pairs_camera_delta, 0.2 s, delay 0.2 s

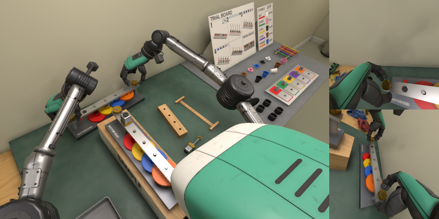R -130 -120 793, -8 66 75, -98 6 -16, 39, tips 15 20 124, 24 74 125, 6 74 125, -10 40 66, -21 39 60. L -335 24 646, -8 65 75, 98 17 -4, 39, tips 15 -20 125, 24 -73 125, 7 -73 125, -10 -40 66, -21 -39 60. Base. Camera 621, 8 -66 -75

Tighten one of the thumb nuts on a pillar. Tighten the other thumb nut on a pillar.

R: position x=+0 y=+0 z=+1 rotation rx=-0.1 ry=+0.0 rz=+0.0 grip=-9 thumb thumb_x=+0 thumb_y=+5 thumb_z=+0 index index_x=+0 index_y=-4 index_z=+0 middle middle_x=+0 middle_y=-5 middle_z=+0 ring ring_x=+0 ring_y=+0 ring_z=-1 little little_x=+0 little_y=+0 little_z=+0 | L: position x=+0 y=+0 z=+1 rotation rx=-0.1 ry=+0.1 rz=+0.0 grip=-10 thumb thumb_x=+0 thumb_y=-6 thumb_z=+0 index index_x=+0 index_y=+4 index_z=+0 middle middle_x=+0 middle_y=+5 middle_z=+0 ring ring_x=+0 ring_y=+0 ring_z=+0 little little_x=+0 little_y=+0 little_z=+0 | base forward=+0 left=+0 turn_left=+0.0
